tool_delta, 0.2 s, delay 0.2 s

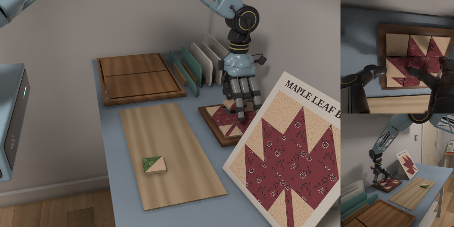R 221 549 948, 2 100 -9, 26 -10 -96, 47, tips 0 -37 159, 30 110 168, 0 34 162, -30 111 167. Camera 598, 0 53 85, 100 -1 0

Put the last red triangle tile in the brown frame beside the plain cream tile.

R499500503501501500498t500500501i500501500m500499500r500501500
